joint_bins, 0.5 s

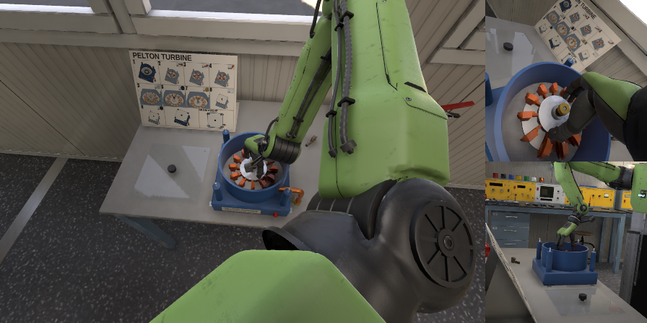R joints -65 135 136 -59 146, 372 -294 133, -3 -1 -100, 97 -24 -3, 69, tips 22 -3 123, 24 80 125, 6 80 125, -10 40 66. Torso joints 705. Base. Head -37 57. Camera 105 -43 707, 43 -33 -84, -61 -80 0

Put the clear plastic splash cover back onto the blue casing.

128 128 128 128 128 140 121 145 130 128 128 128 128 128 128 128 128 128 128 128 128 128 128 128
